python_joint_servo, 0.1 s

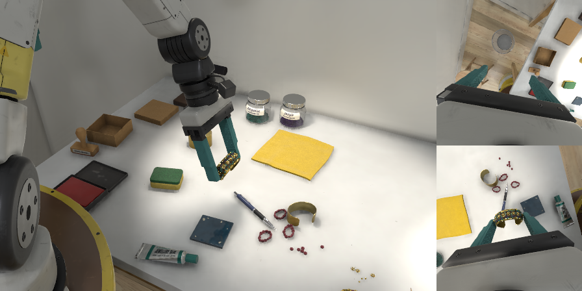R joints -34 41 -40 117 -5 31 99, 533 -218 868, -2 -32 -95, -100 6 0, 72. L joints 13 19 -8 101 -7 57 -8, 539 351 1023, 0 0 -100, 17 -99 0, 110. Camera -65 -533 1402, 71 39 -58, 48 -88 0
right.servo_j([-0.601, 0.723, -0.705, 2.035, -0.081, 0.549, 1.729])
right.gripper.move(0.072)
left.servo_j([0.232, 0.331, -0.140, 1.761, -0.120, 0.999, -0.132])
left.gripper.move(0.110)

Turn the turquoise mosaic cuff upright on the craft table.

right.servo_j([-0.710, 0.836, -0.766, 1.962, -0.110, 0.603, 1.822])
right.gripper.move(0.067)
left.servo_j([0.232, 0.332, -0.140, 1.760, -0.120, 1.000, -0.132])
